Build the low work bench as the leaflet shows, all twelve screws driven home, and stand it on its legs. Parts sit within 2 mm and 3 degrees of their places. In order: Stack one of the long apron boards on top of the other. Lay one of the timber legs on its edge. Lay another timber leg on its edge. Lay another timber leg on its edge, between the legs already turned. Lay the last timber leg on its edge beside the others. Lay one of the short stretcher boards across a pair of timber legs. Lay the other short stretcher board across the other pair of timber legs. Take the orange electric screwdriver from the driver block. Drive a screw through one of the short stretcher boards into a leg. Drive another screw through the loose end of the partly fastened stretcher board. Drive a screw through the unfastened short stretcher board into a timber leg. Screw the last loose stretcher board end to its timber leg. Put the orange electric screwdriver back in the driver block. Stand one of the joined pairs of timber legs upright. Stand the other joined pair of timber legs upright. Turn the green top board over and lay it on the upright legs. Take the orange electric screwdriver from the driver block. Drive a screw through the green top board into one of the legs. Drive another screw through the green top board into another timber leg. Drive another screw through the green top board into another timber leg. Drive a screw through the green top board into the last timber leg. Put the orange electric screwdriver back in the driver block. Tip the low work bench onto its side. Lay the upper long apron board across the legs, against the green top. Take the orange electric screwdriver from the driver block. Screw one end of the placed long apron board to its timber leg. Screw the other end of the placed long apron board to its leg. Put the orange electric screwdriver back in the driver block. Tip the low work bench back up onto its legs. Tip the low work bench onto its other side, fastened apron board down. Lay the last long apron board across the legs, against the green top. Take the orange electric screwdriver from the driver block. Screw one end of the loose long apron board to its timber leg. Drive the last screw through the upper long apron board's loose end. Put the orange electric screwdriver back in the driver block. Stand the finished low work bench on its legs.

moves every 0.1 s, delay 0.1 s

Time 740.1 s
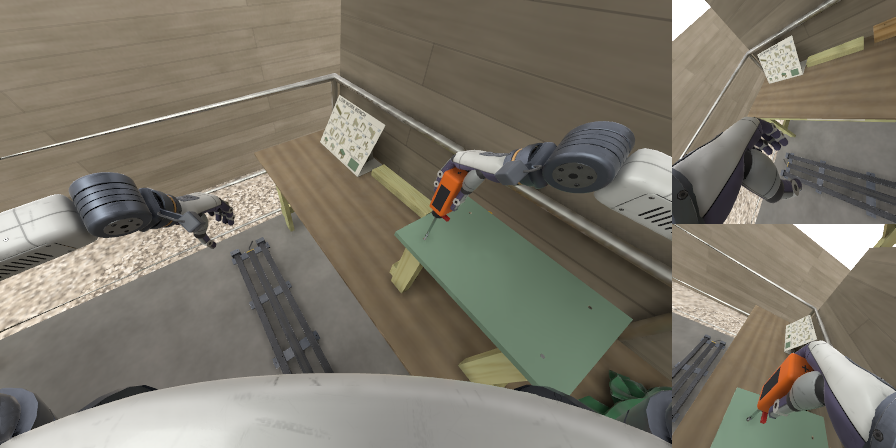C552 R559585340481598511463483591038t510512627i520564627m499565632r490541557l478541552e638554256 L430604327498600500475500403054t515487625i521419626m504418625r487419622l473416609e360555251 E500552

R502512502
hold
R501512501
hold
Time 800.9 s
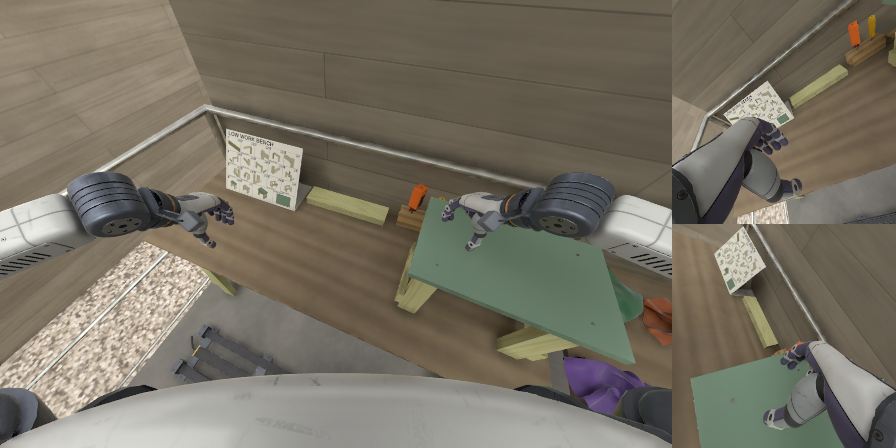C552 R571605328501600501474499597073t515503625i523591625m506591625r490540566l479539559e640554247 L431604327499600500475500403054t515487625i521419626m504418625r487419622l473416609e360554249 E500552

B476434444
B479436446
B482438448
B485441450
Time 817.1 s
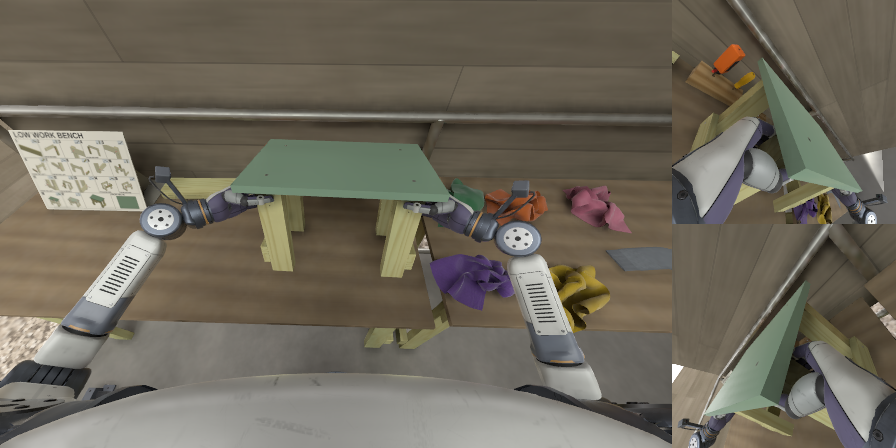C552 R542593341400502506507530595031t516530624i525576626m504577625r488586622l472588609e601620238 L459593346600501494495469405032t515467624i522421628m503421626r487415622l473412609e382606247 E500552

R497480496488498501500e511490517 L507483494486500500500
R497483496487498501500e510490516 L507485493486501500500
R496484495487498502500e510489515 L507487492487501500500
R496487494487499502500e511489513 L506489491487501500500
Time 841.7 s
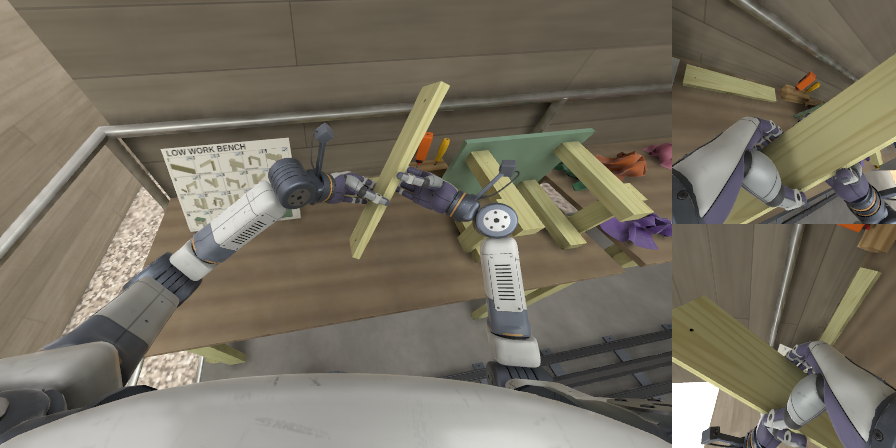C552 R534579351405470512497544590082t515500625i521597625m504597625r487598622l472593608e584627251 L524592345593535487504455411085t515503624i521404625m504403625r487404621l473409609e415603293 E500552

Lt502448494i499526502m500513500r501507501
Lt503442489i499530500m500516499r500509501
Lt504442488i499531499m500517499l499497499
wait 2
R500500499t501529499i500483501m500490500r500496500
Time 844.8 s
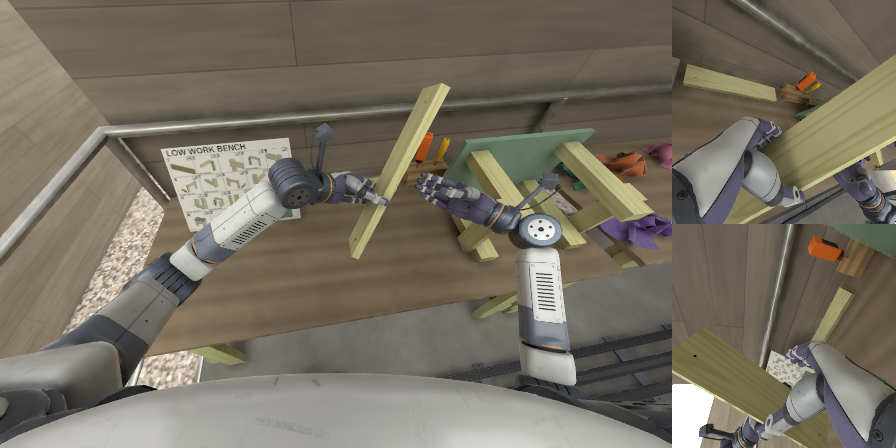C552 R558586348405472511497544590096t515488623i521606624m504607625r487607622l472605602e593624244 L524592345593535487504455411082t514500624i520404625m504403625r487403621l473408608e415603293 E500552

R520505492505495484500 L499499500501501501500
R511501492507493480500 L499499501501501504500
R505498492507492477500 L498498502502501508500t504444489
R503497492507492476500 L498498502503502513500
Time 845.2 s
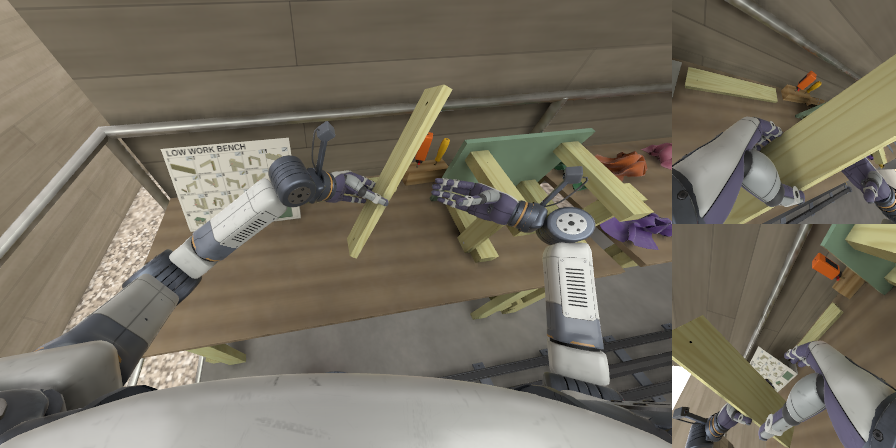C552 R565589344400495502500537593096t515488623i521606624m504607625r487607622l472605602e601619244 L524592346591538486505455411082t514500624i520404625m504403625r487403621l473408608e415602294 E500552

R503496492508493476500 L498497503505503517500
R504496492508492476500 L498497503505503521500
R503496492508492476500 L498498504506503523500e511468525
R503495491508492476500 L498499504506503524500
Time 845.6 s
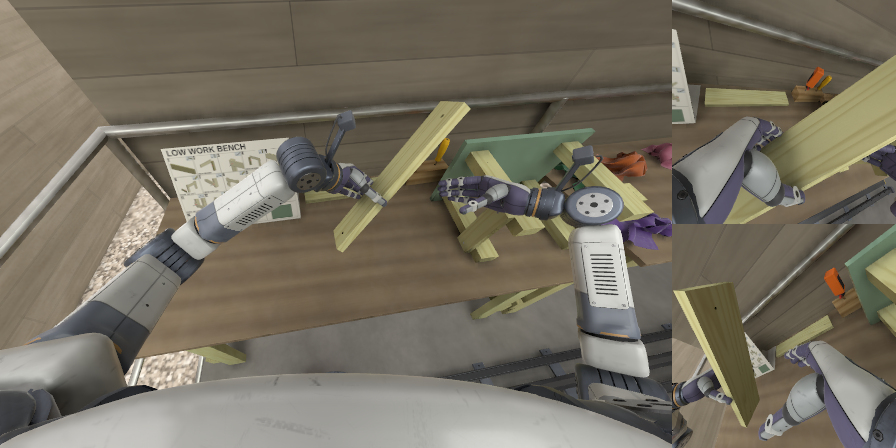C552 R567589341404529492500527596096t515488623i521606624m504607625r487607622l472605602e611611247 L522592347578561486512463408082t514501624i520404625m504403625r487403621l473408608e417594302 E500552

R502495491508492476500 L498499504506503524500
R502495491508493476500 L498499503506504524500
R502496492507493475500e516479506 L499498502506504524500
R502497492507493476500 L499499503506503524500
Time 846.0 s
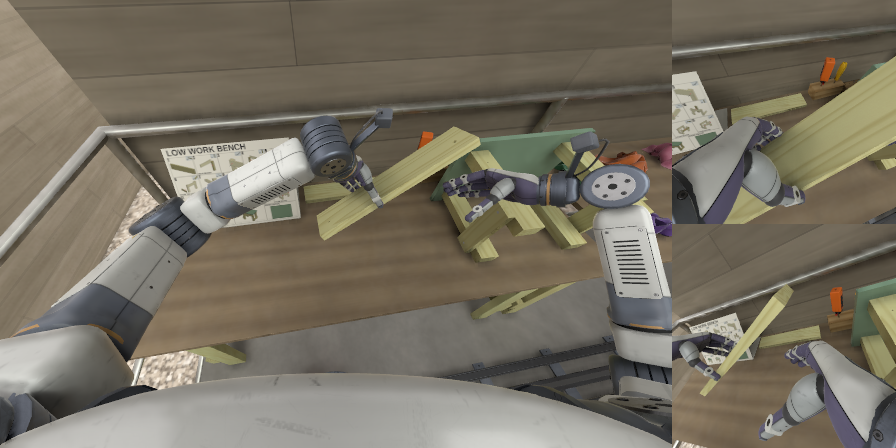C552 R568588337421560488497516599096t515488623i521606624m504607625r487607622l472605602e619602249 L521593349552584489518476405082t514501624i520404625m504403625r487403621l473408608e423581310 E500552

R501497491508492476500 L499499503506503524500
R501498491508492476500 L500500503506504524500e521462514
R500497490508492476500 L500500502505504522500e519460512
R500497489507492476500 L499500502505503520500e517466508
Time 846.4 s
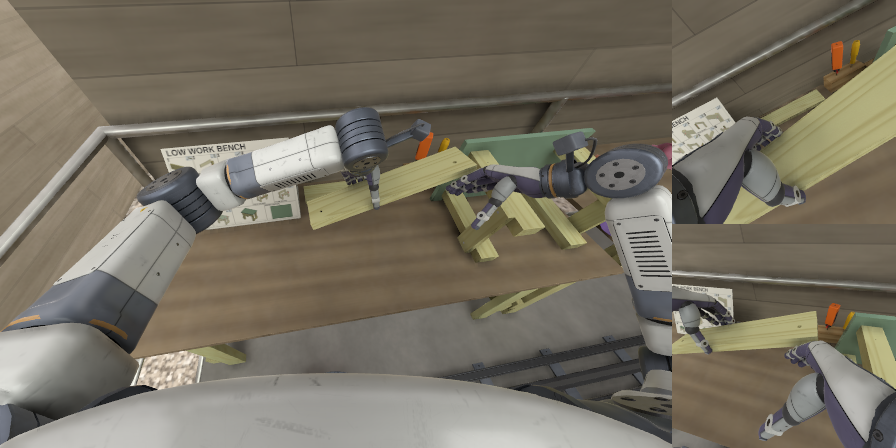C552 R569588334447584489491507599096t515488623i521606624m504606625r487607622l472605602e625594251 L519594350521598495519491402082t516501625i520403625m504403625r487403622l473408608e432569316 E500552

R499497489507492476500 L499500501504502516500e516474505
R500498490508492476500 L500499501503502511500e513477504
R500499491508493478500 L500499501502501506500
R500499491507494480500
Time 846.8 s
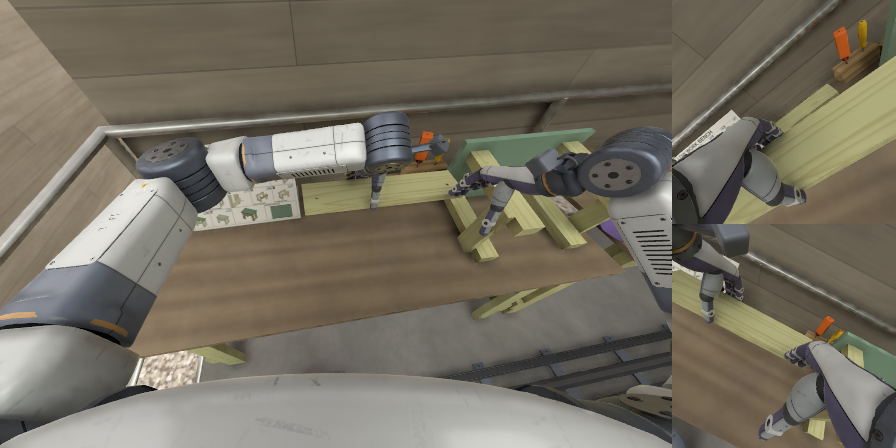C552 R570588330479598495481501598096t515488623i521606624m504606625r487607622l472605602e630585253 L518594351500600499517499402082t516501624i520404625m504403625r487403622l473408608e439556319 E500552

R500499493505495484500
R499500495503496489500
R500500498502498494500 L500499499t501443488i500532499
R500500499
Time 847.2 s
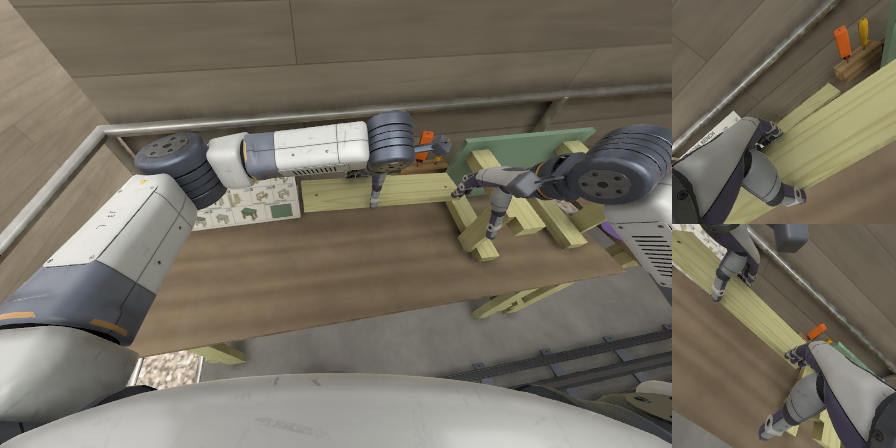C552 R571588327500600500475500597096t515488623i521606624m504606625r487607622l472605602e632580254 L518594351499600499517500402082t516501624i520404625m504403625r487403622l473408608e440555319 E500552

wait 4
L500498499
hold
Lt500443489m502517499
L500498500
hold
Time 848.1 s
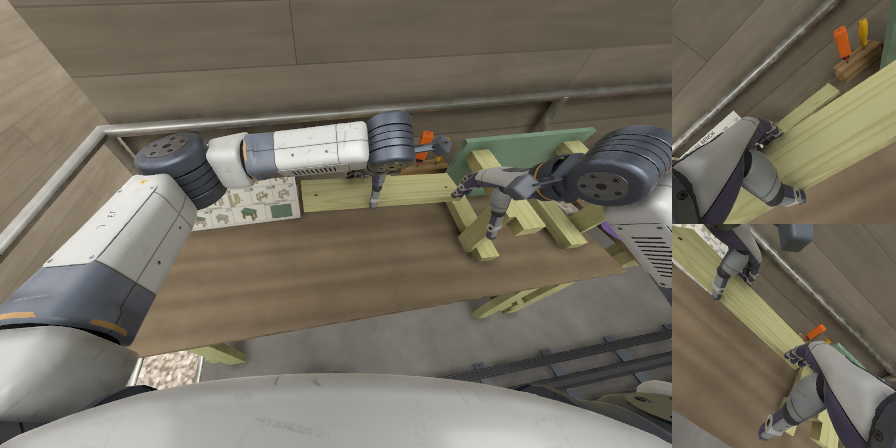C552 R571588327500600501475499597096t515488623i521606624m504606625r487607622l472605602e632580254 L518593351499600499517500402082t515501624i520404625m504403625r487403622l473408608e439555319 E500552

hold
B501498501
Lt503443489 B501494501
B502489503
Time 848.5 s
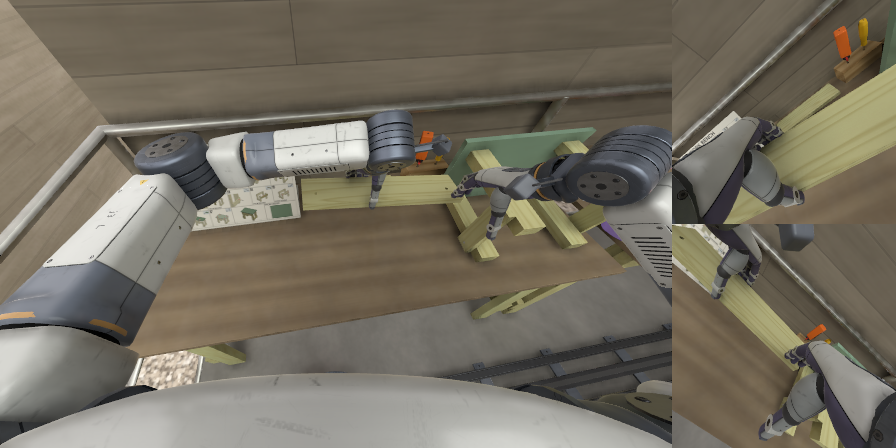C552 R571588327500600501475499597096t515488623i521606624m504606625r487607622l472605602e632580255 L518593351499600499517500402082t513501624i521404625m505403625r487403621l473408608e440555319 E500552

B503483504
B503477505
B505471507
Lt504443489m500517499 B506465508
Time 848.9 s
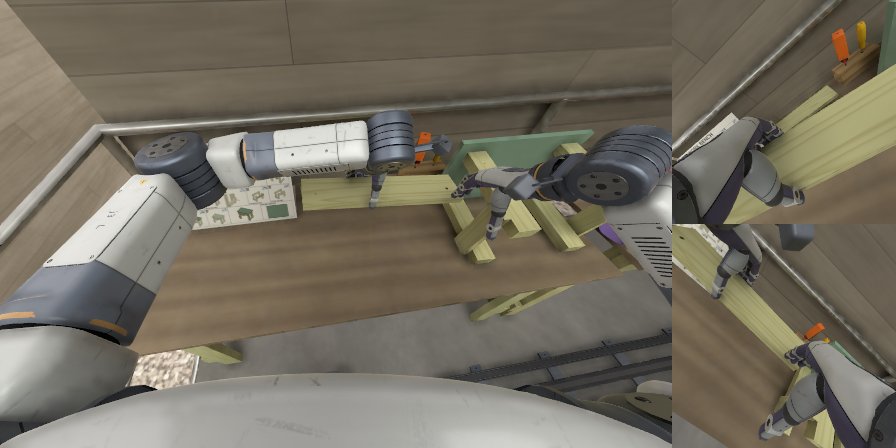C552 R571587327500600501475499597096t515488623i521606624m504606625r487607622l472605602e632580254 L518593351499600499517500401082t513501624i521404625m505403625r487403621l473408608e440555319 E500552

B505460509
B506455511
B507451512
B507447513
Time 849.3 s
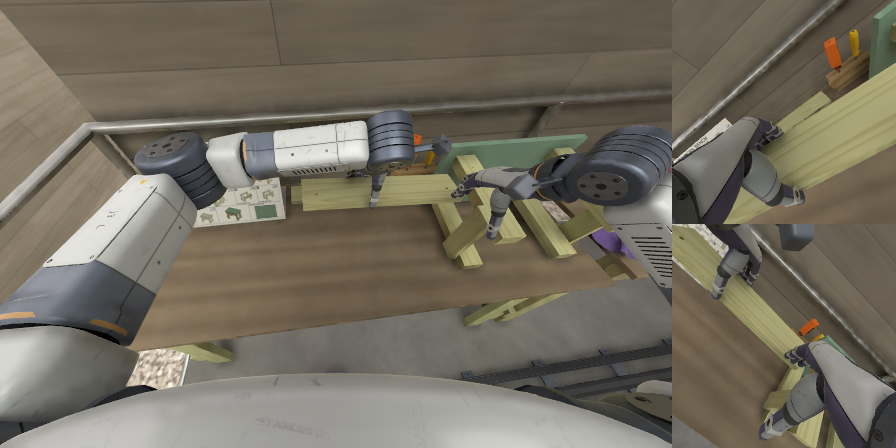C552 R571588327500600501475499597096t515488623i521606624m504606625r487607622l472605602e632580254 L518593351499600499517500401082t514501624i521404625m504403625r487403621l473408608e440555319 E500552

B507442514
B506438515
Lt505444489r499509501l499499500 B506434515
B506432516
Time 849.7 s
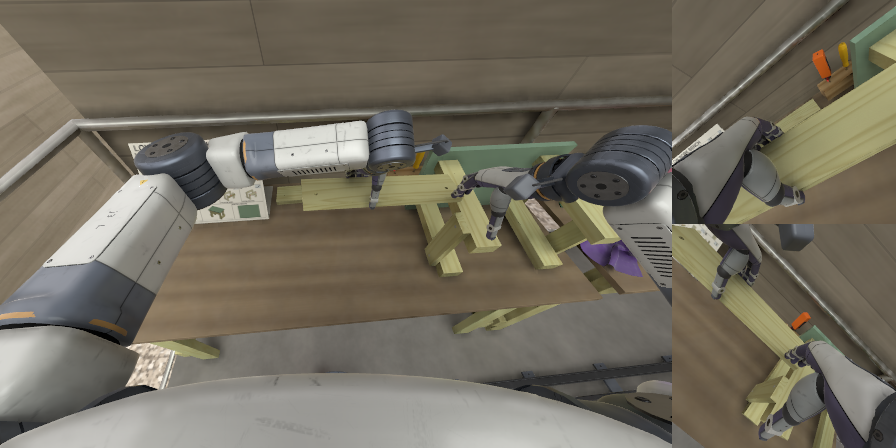C552 R571588327500600501475499597096t515488623i521606624m504606625r487607622l472605602e632580254 L518593351499600499517500401082t514501624i521404625m504403625r487403621l473408608e440555319 E500552

B505430516
B504427517
B504427517
B503425518
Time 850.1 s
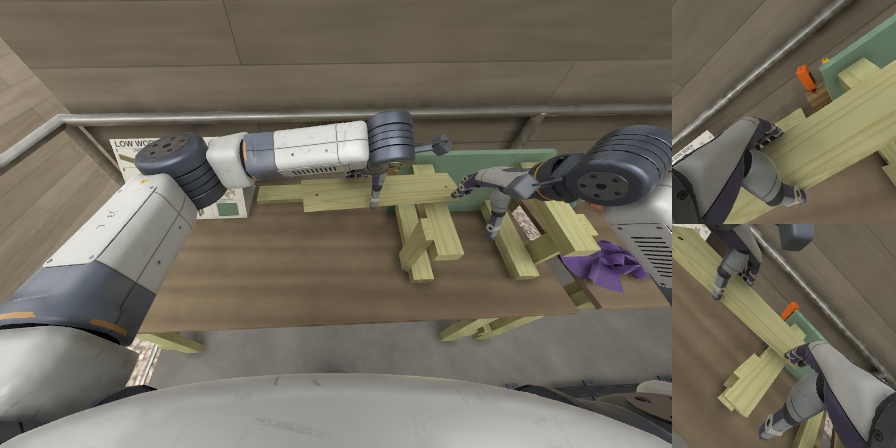C552 R571588327500600501475499597096t515488623i521606624m504606625r487607622l472605602e632580254 L518593351499600499517500401082t516501625i521404625m504403625r487403622l472407608e440555319 E500552

B501425518
B500426517
Lt502443489m501517499 B500426517
B499428517
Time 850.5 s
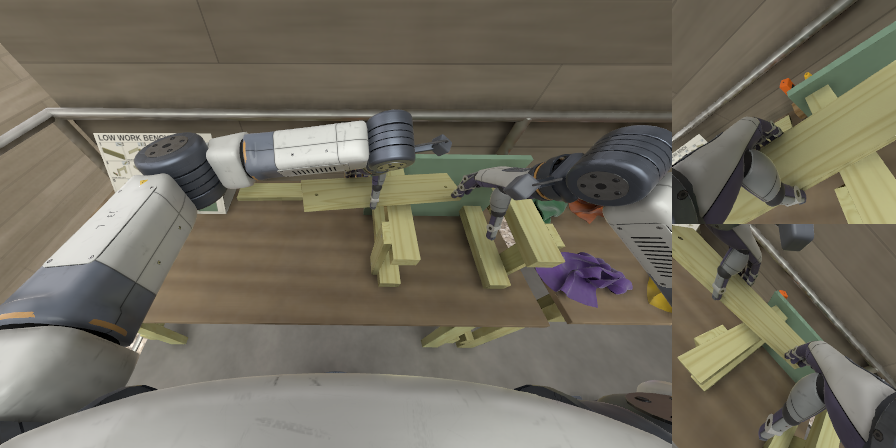C552 R571588327500600501475499597096t515488623i521606624m504606625r487607622l472605602e632580254 L518593351499600499517500401082t516501625i521404625m504403625r487403622l472407608e439555319 E500552

B498429516
B497431516
B496434516
B496438515
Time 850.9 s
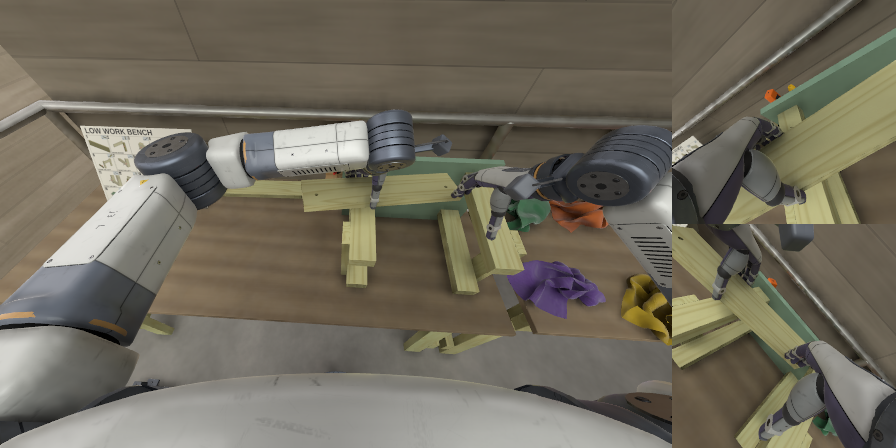C552 R571588327500600501475499597096t515488623i521606624m504606625r487607622l472605602e632580254 L518593351499600499517500402082t516501625i521404625m504403625r487403622l472407608e440555319 E500552

B496441514
B495444513
Lt501444489r500508501 B494449512
B495454511
